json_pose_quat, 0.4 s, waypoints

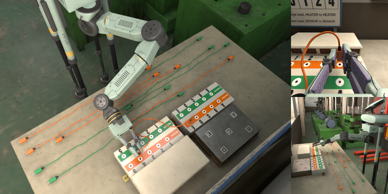R 869 -190 111, 98 0 -20, 0 -100 0, 13. Base. Camera 1114 -344 1009, -41 32 -86, 60 80 1
{"arm": {"position": [0.869, -0.190, 0.111], "rotation": [0.000, 0.774, 0.002, 0.633], "gripper": 0.013}, "base": [0.000, 0.000, 0.000]}

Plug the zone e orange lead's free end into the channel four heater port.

{"arm": {"position": [0.874, -0.189, 0.104], "rotation": [0.001, 0.774, 0.002, 0.633], "gripper": 0.000}}
